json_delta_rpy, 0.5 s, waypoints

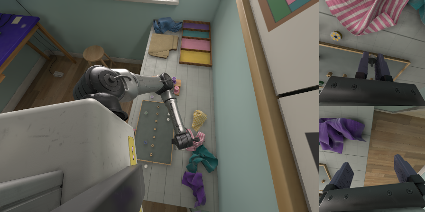R 293 -321 149, 0 0 -100, 0 -100 0, 94. L 295 63 72, 0 0 -100, -26 -97 0, 18. Head 79 69. Camera 171 55 815, 7 35 -93, 98 -20 0

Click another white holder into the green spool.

{"right": {"position": {"x": -0.1, "y": -0.2, "z": 0.1}}, "left": {"position": {"x": 12.9, "y": 174.3, "z": 46.4}, "rotation": {"roll": 0.0, "pitch": -0.1, "yaw": 0.0}, "grip": 0.09}}
